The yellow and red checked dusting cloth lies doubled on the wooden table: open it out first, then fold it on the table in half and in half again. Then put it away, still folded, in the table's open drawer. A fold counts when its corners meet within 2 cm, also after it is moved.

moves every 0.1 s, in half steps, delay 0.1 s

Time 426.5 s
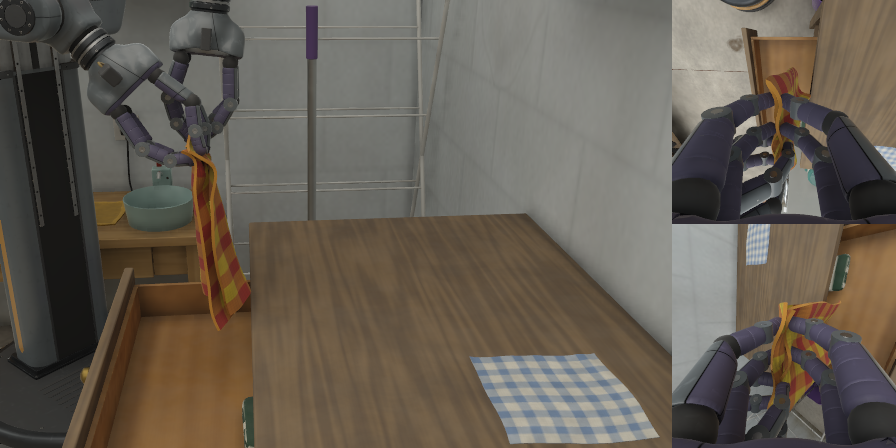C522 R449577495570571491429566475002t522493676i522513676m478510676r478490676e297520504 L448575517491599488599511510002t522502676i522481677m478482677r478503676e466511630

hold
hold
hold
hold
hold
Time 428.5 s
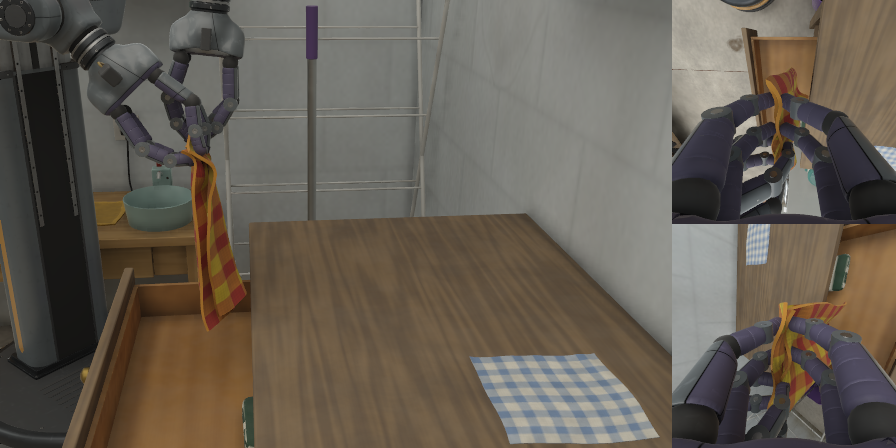C522 R449577495570571491429566475002t522493676i522513676m478510676r478490676e297520504 L448575517491599488599511510002t522502676i522481677m478482677r478503676e466511630

R504514500495492508500 L504516500503508501500
R510532501493482514500e529506493 L510534501504514500500
R521540503492478517500 L517544501506516501500
R530540502492478517500 L524544501506516501500
R535536503494482516500 L533538503504512500500
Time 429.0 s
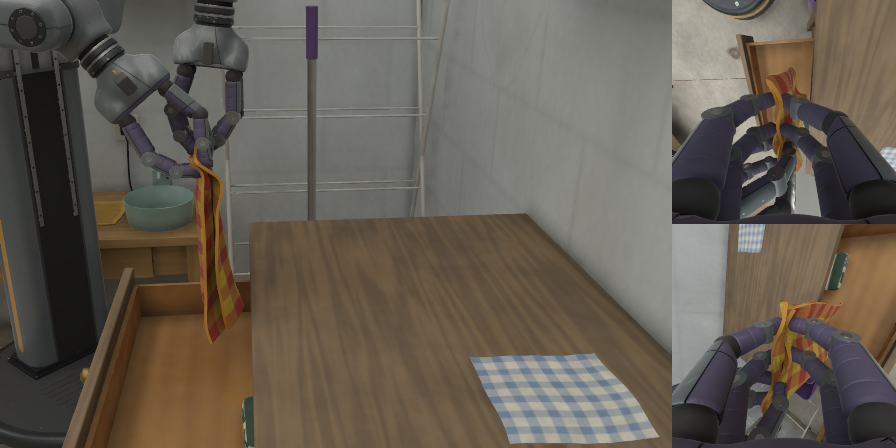C522 R451582496564576495427559465002t522493676i522514676m478510676r478490676e303522503 L450581517489599492599511502002t522502676i522481677m478482677r478503676e465513629

R541528504493488514500 L538532504504510500500
R545524507493492512500 L542526506504508500500
R548524507495494510500 L545524507503504498500t500482490i500529487m500530486r500473484
R547522506 L547522506t500479488i500533484m500535483r500468481
R547520506 L547522506502502499500t500476485i500538480m500539479r500464476
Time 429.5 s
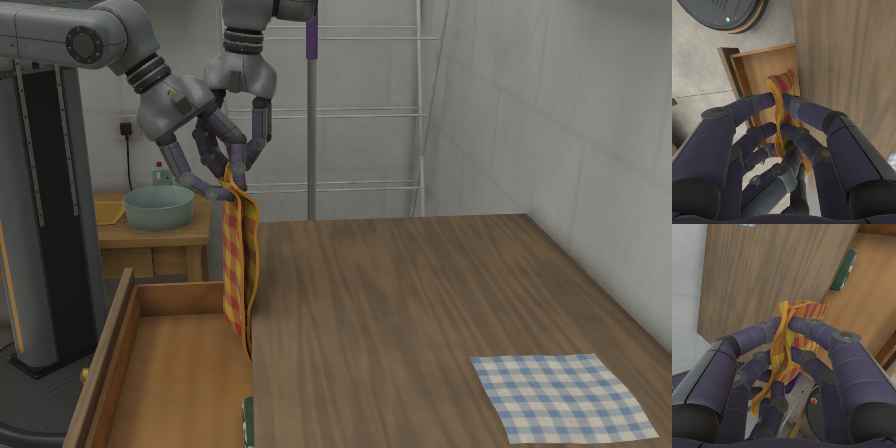C522 R462591497555584498425547453002t522493676i522514676m478510676r478490676e321527502 L461590518489599497599511494002t522502676i522481677m478482677r478503676e462516626

R547520506498500501500 L547522506t500473483i500542476m500543475r500460472
R547518506 L545520507t500470480i500546472m500547471r500456467
R547516506 L548518507501500497500t500467477i500549468m500551467r500453463
R547514506 L548518507
R541512504 L539514506499500498500
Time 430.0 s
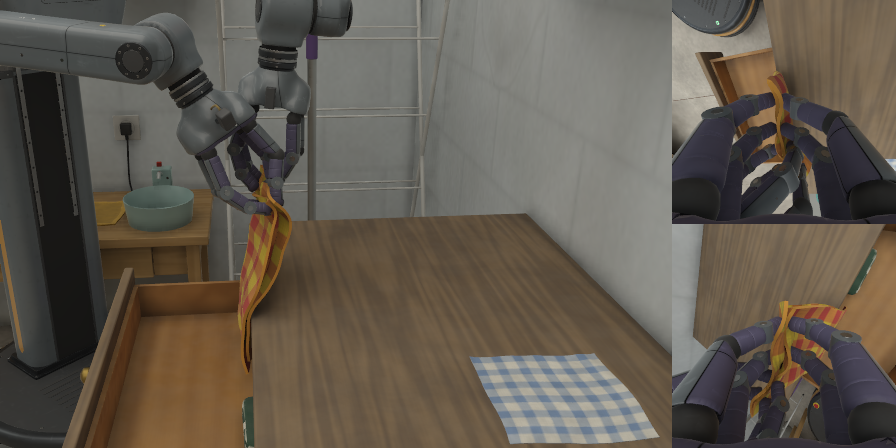C522 R475597499553585498425546452002t522493676i522514676m478510676r478490676e335530504 L474596520490599498599510493001t522501675i522481676m478482677r478503676e461518625

R533510503 L531510504t500468478
R517504501 L518504502499500498500
hold
hold
hold
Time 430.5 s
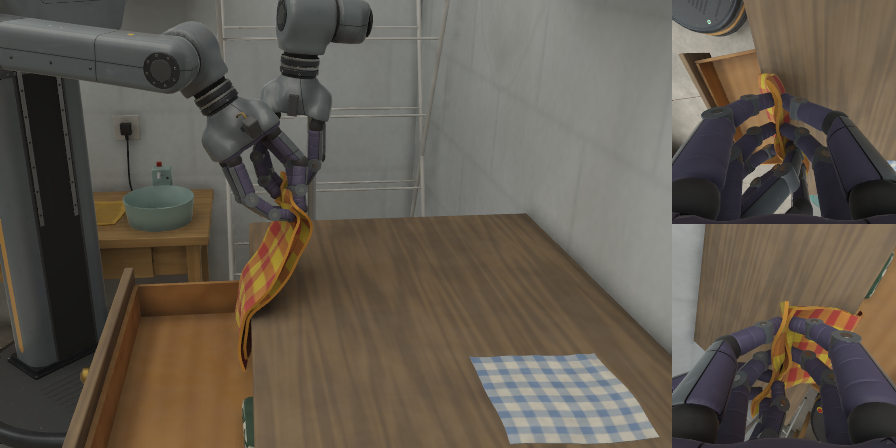C522 R483600499553584497425546452002t522493676i522514676m478510676r478490676e342532506 L481598521490599497599509493001t522501675i522481676m478482677r478503676e461519624

hold
hold
hold
hold
hold
R516506502 L514508503
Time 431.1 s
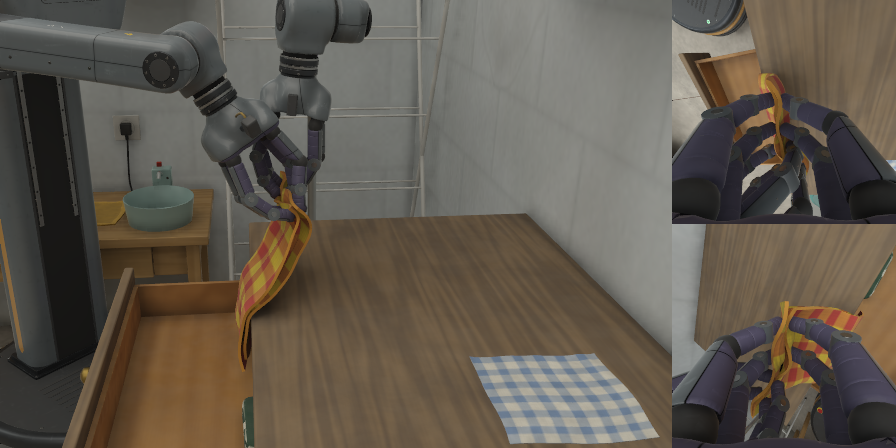C522 R482599499554584497425546452002t522493676i522514676m478510676r478490676e342532506 L481598521491600497599509493001t522501675i522481676m478482677r478503676e461519624

R531514504 L529516505501500497500
R539520506 L539520506
R541520504 L542520506500500496500
R542516506 L540520507500500493500
R542514506499500498500 L540518507500500493500i500549469
